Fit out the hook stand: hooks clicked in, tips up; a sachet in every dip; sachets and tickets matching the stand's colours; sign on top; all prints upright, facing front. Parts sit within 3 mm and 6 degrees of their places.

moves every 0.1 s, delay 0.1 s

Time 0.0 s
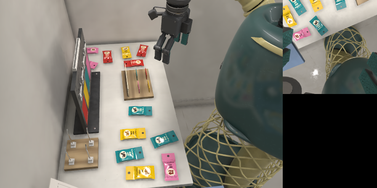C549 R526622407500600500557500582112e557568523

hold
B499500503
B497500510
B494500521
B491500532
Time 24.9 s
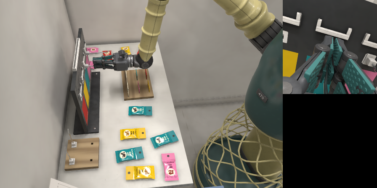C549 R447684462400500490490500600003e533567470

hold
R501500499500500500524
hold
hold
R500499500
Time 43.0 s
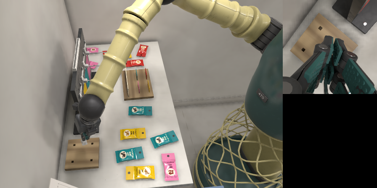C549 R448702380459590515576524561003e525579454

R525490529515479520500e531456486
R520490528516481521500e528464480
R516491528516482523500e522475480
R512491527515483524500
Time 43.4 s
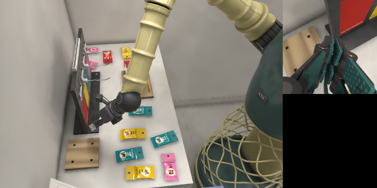C549 R457698392432571517548527583003e537563448

R509491525514484525500
R506490524514485526500
R505491523514485527500
R504491523514485527500
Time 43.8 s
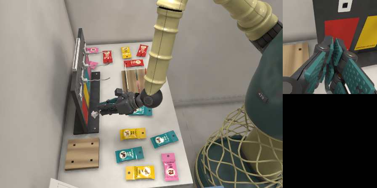C549 R461694404408538508517520597003e538563441

R504491522514486526500
R504493518511489522500
R503495513508492517500
R501497507504495510500
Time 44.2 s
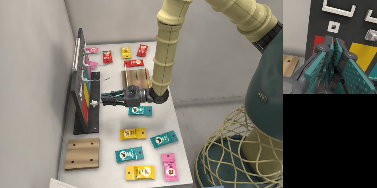C549 R463690413400503491492502600003e535570433

hold
hold
hold
R493490498e503493505
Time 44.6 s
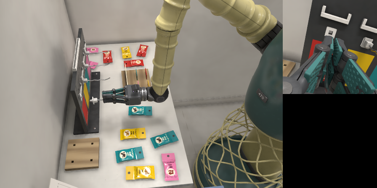C549 R463690414401500490490501599003e534571432

R487480498501501501500e508486507
R485481498e508487506
R485489498500500500500e504494504
R487495498
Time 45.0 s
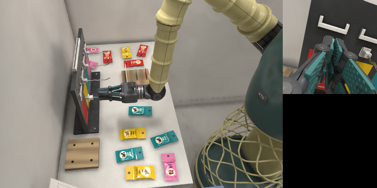C549 R457683413400499491491500600003e537567435

R490498499
R492499499
R492500499
R492500499
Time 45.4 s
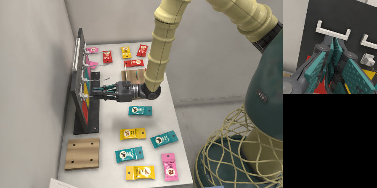C549 R453683412400499490490500600003e536567435

R493500499
hold
hold
R499497500
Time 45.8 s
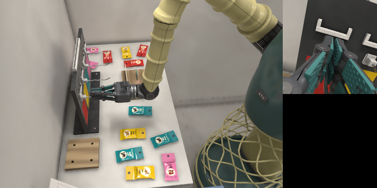C549 R452684412400500490490500600003e536568435

R502497500
R503497500
hold
hold
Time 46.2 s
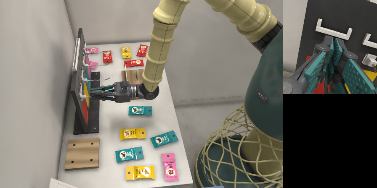C549 R452684412400500490490500600003e536567435

R501499500500500500500
hold
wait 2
R500499500
hold
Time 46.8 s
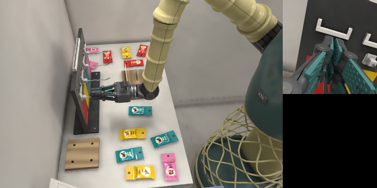C549 R452684412400500490490500600003e536568435

hold
hold
R500499500500500500524
hold
hold
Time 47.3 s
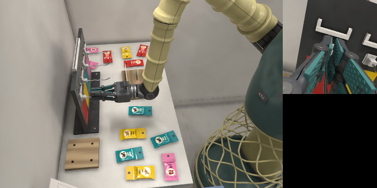C549 R452684412401500490490500599026e536567436

hold
R505500500
R519499501500500501500
R535498503
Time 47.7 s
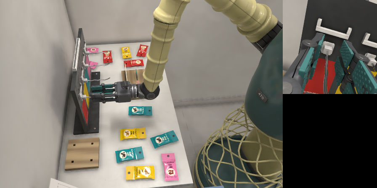C549 R458684413400500490490500600030e537567435

R550498504
R554500510501499499540
R542506529505493493540
R524510547509487487539
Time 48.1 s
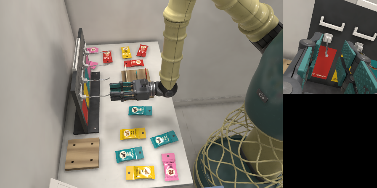C549 R476684419401505486486497599056e541562436

R510512558511484484500
R504513561512483482500
R502513560513483481500
R502512559513483481500
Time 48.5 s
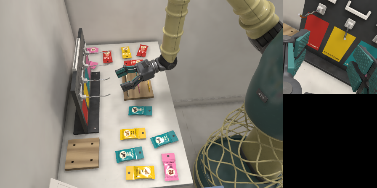C549 R479690444412533465459488591073e546552455

R501512558513484482500
R499513558513484483500e511490541
R495513556514484484500e507496534
R492514555515484485500e496504508
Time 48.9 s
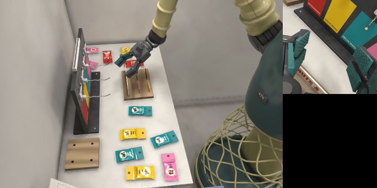C549 R478696472437563454432485572073e550548473

R488515556516483486500e483515484
R484516556517482486500e475523479
R481517556517482487500e470530481
R478518556517482489500
